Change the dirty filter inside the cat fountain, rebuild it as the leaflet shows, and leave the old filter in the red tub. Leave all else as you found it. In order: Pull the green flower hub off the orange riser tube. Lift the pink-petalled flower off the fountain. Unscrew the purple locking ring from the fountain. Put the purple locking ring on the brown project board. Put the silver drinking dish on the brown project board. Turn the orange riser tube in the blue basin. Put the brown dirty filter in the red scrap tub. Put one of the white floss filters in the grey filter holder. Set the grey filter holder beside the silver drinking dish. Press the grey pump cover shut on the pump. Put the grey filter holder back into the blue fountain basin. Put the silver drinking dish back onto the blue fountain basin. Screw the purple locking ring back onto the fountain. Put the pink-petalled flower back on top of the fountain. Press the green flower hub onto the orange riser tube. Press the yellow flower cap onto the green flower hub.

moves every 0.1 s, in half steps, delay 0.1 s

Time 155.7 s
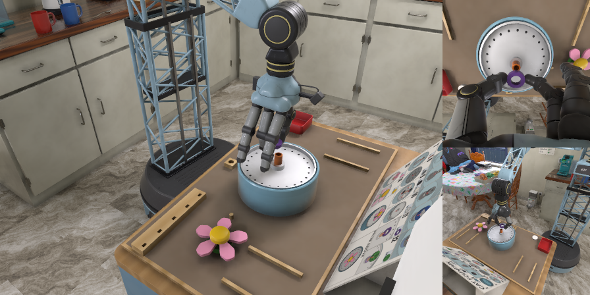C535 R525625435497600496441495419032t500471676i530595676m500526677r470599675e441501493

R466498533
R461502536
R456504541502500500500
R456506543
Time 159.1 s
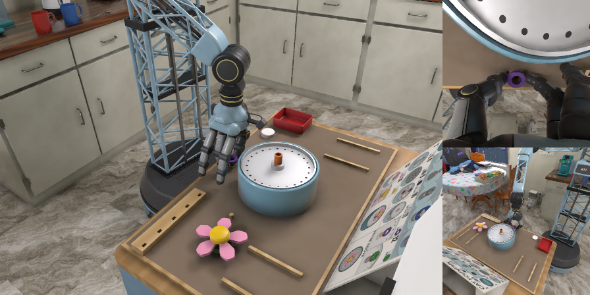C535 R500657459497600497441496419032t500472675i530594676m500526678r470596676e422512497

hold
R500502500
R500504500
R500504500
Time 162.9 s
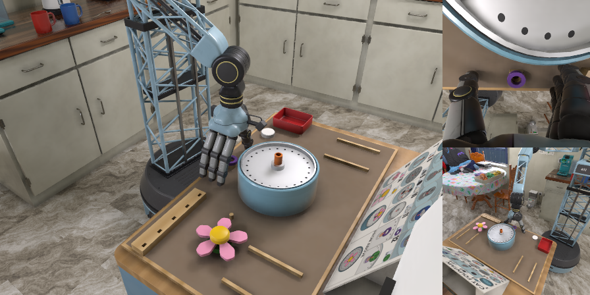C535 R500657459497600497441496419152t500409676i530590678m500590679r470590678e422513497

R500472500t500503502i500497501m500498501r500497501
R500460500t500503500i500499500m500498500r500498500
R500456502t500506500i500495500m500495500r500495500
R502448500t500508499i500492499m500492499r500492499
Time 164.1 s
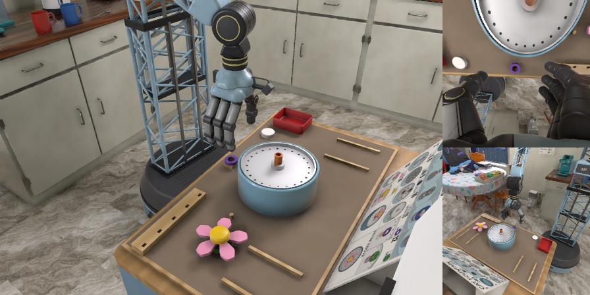C535 R506628453500600499441500419108t500430676i530561678m500561678r470561678e421495499

R556476449t500508499i500489500m500488500r500488500e548514482
R558486447t500509500i500489500m500488500r500488500
R556494447t500510500i500495500m500495500r500495500
R556498445t500511500i500495500m500495500r500495500
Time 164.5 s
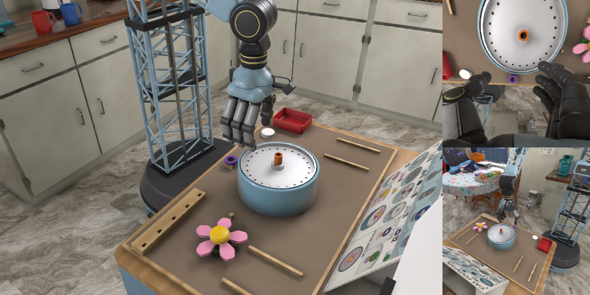C535 R517624442500600500441500419086t500439676i530549678m500548678r470548678e431498495

R556504447t500511500i500494500m500495500r500495500
R551504454t500510500i500495500
R539504464t500510500i500495500m500495500r500495500
R524510478t500511500i500495500m500495500r500495500
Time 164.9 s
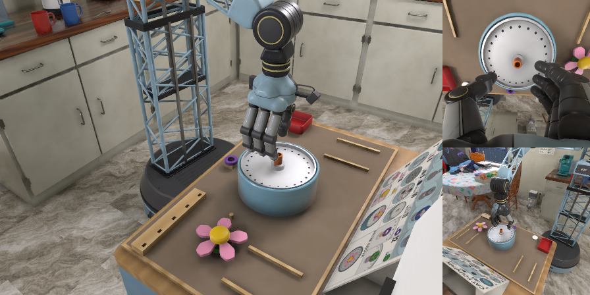C535 R527625433500600500441500419070t500451676i530544678m500544678r470544678e443503492

R512522488t500512500i500495500m500495500r500495500
R505532495t500505500i500495500m500495500r500495500
R503538496t500505500i500495500m500495500r500495500
R502528500t500502500i500499500m500499500r500499500
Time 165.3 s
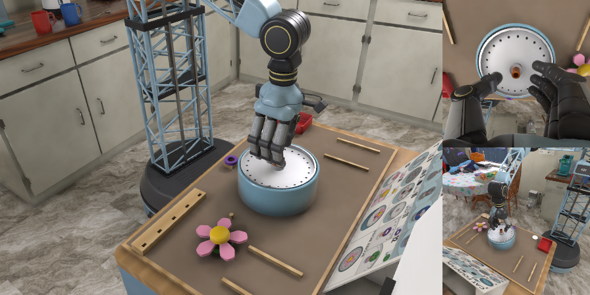C535 R529631431500600500441500419056t500459676i530538678m500538678r470538678e446508491

Rt500506499i500497499m500497499r500498499
Rt500502500i500498500m500498500r500498500
Rt500503500i500498500m500498500
Rt500499500i500500501m500500501r500500501
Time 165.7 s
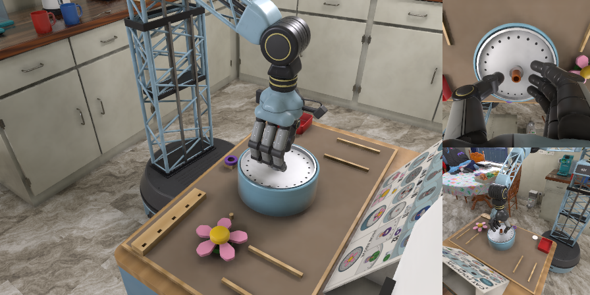C535 R529632431500600499441500419049t500463676i530535678m500536678r470536678e446509491

Rr500499500
R500500500t500499500
Ri500499500m500499500r500499500
Rt500501500i500498499m500498499r500499500
R498504500t500500501i500499499m500499499
R498508500t500503500i500498500m500498500r500498500
R498512498502500498500t500501500r500499500
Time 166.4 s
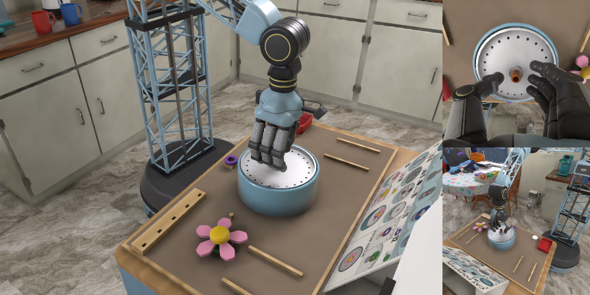C535 R529633431500600499441500419049t500463676i530535678m500535678r470535678e446509491

R500512498i500500501m500500501
R498512500t500505499i500498500m500498500r500498500
R500512502t500501500r500499500
R500512502t500502500r500499500
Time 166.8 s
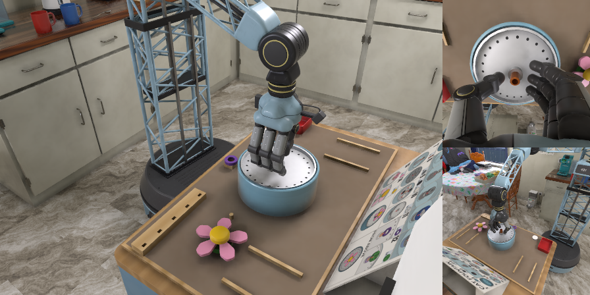C535 R529636431501600501441501419044t500466675i530533678m500533678r470533678e446512491

R500510500r500499500
R500506500
hold
R500502500
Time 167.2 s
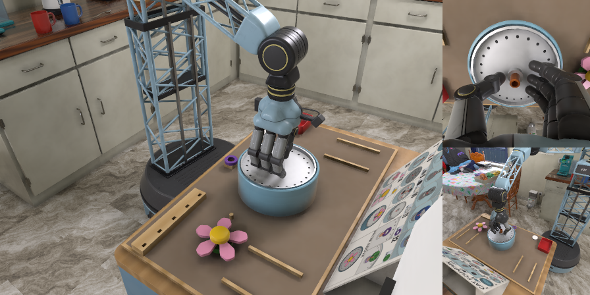C535 R529637431501600501441501419043t500466676i530533678m500533678r470532678e447513491

R500504500
hold
R502502500
R502502500
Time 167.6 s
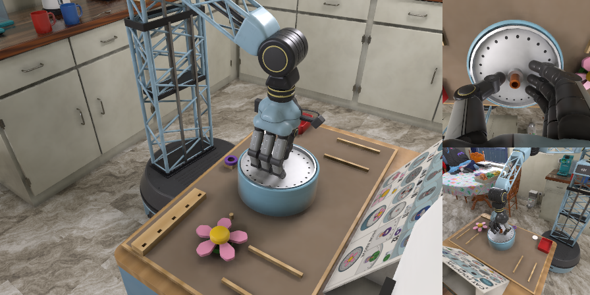C535 R529638431501600500441501419043t500466676i530533678m500533678r470532678e447513491

R500504500
R500504500
R500500500
hold
hold
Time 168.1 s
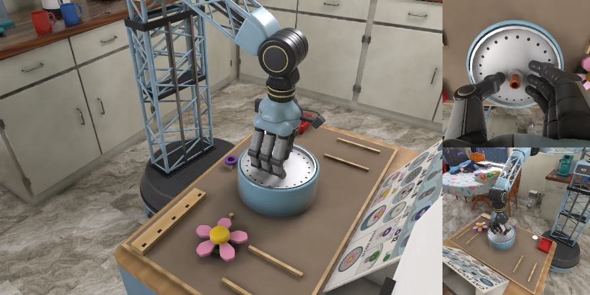C535 R529638431501600500441501419043t500466676i530532678m500532678r470532678e447513491

hold
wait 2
Rt500502500i500498500m500498500r500498500
Rt500504500i500495500m500495500r500495500
Rt500504500
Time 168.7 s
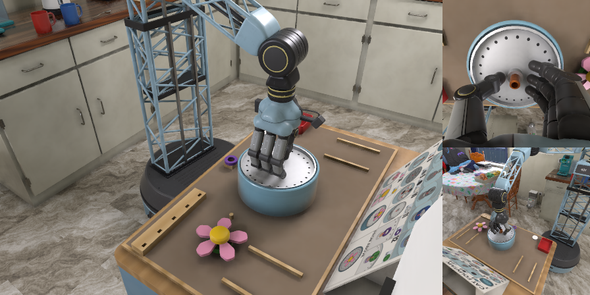C535 R529638431501600500441501419040t500467676i530531678m500531678r470530678e447513491

Rt500504500i500495500m500495500r500495500
Rt500504500i500495500m500495500r500496500
Rt500501500i500499500m500500499r500501500
Rt500503499m500500499r500500499
